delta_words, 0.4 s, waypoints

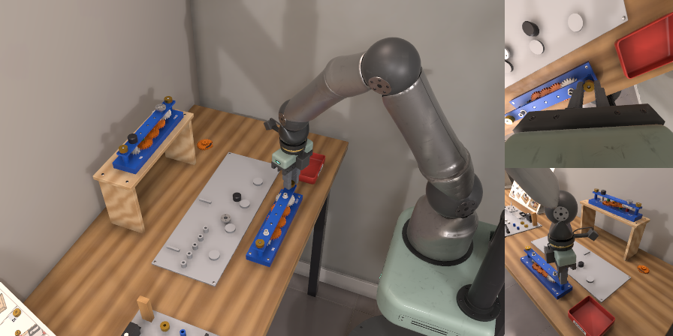R 89 959 993, 0 100 0, 70 0 72, 20. Camera 1025, -1 67 74, 100 2 0

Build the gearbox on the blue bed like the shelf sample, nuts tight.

R away 1 cw 51 close 19
